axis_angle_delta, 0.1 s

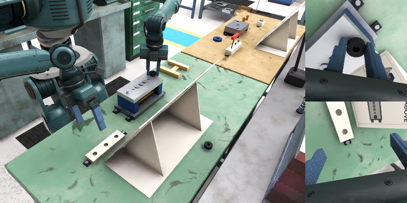R 423 -223 146, 35 0 -94, 94 -1 35, 104. L 370 167 115, 0 0 -100, 82 57 0, 29. Base. Camera 858 -526 644, -44 64 -63, 80 60 5

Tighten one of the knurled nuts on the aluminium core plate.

right position: 0.0 0.0 0.0
left position: 0.0 0.0 0.0; rotation: 0.00 -0.03 -1.00 0.4; gripper: 1.6
